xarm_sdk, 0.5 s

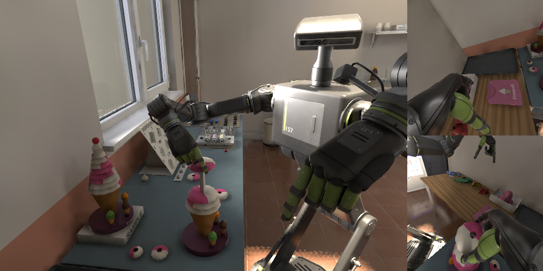R 464 -60 304, -43 10 -90, 22 98 1, 57, tips 16 -3 125, 15 94 126, 6 45 63, -10 43 56, -22 42 51. L 473 353 416, -1 -18 -98, -100 8 0, 72, tips 15 12 123, 15 -106 124, 7 -43 74, -10 -40 66, -22 -40 59. Base. Camera 764 545 648, -43 -83 -35, -88 47 -4
right.set_servo_cartesian([464.0, -60.2, 304.3, 179.6, -26.1, 167.7])
right.set_gripper_position(504)
right.move_thumb(16.2, -2.6, 125.0)
right.move_index(14.9, 93.7, 125.7)
right.move_middle(6.2, 44.9, 63.0)
right.move_ring(-10.1, 43.3, 55.6)
right.move_little(-21.8, 41.6, 50.6)
left.set_servo_cartesian([472.7, 352.7, 416.4, -179.8, -10.2, -94.5])
left.set_gripper_position(637)
left.move_thumb(14.8, 12.4, 122.9)
left.move_index(15.3, -105.8, 123.6)
left.move_middle(6.6, -43.4, 74.1)
left.move_ring(-10.2, -39.9, 66.2)
left.move_little(-21.7, -39.5, 59.5)
base.move(0.0, 0.0, 0.0)

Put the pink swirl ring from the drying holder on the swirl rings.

right.set_servo_cartesian([464.6, -61.0, 270.9, 179.6, -26.1, 167.7])
right.set_gripper_position(371)
right.move_thumb(17.0, 13.5, 126.5)
right.move_index(15.6, 78.6, 126.7)
right.move_middle(6.2, 45.0, 63.0)
right.move_ring(-10.2, 43.6, 55.4)
right.move_little(-21.4, 41.6, 50.7)
left.set_servo_cartesian([472.4, 352.5, 416.6, -179.8, -10.1, -94.5])
left.set_gripper_position(632)
left.move_thumb(14.7, 12.7, 122.8)
left.move_index(15.4, -106.7, 123.5)
left.move_middle(6.7, -43.4, 74.2)
left.move_ring(-10.3, -39.9, 66.2)
left.move_little(-21.5, -39.6, 59.5)
base.move(-0.1, -0.2, 0.0)
